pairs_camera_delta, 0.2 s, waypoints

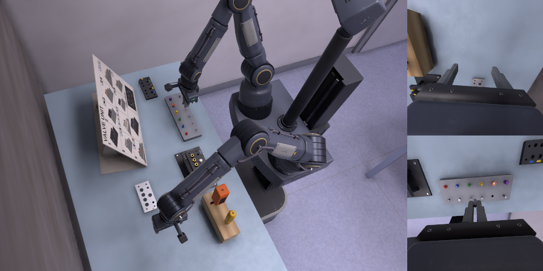R -78 -142 1492, -12 48 87, -41 -82 39, 7. L -124 321 1210, -12 49 86, -91 30 -30, 80. Base. Camera 1349, 12 -49 -86

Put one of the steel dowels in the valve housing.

R: position x=+8 y=+35 z=-33 rotation rx=-0.2 ry=+0.0 rz=+0.0 grip=-7 | L: position x=+0 y=+0 z=+0 rotation rx=+0.0 ry=+0.0 rz=+0.1 | base forward=+0 left=+0 turn_left=+0.0
